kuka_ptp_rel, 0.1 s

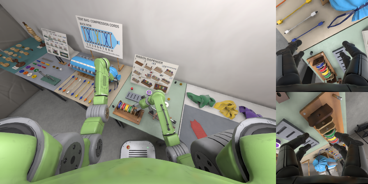R joints -15 -28 44 92 61 -110 -72, 417 0 120, 17 48 -86, -62 73 29, 67, tips 18 -42 147, 18 42 147, -18 42 146, -18 -42 147. L joints 4 10 47 54 127 135 -108, 585 244 169, 7 5 -100, 60 -80 0, 110, tips 18 63 147, 18 -63 147, -18 -62 147, -18 63 147. Torso joints 808. Base. Head 0 57. Camera 103 1 821, 54 0 -84, 0 -100 0

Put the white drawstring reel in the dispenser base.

R: PTP_REL {A1 1.64, A2 -0.58, A3 0.34, A4 -0.15, A5 1.03, A6 0.18, A7 2.05}
R: GRIP(68.2)
L: GRIP(110.2)
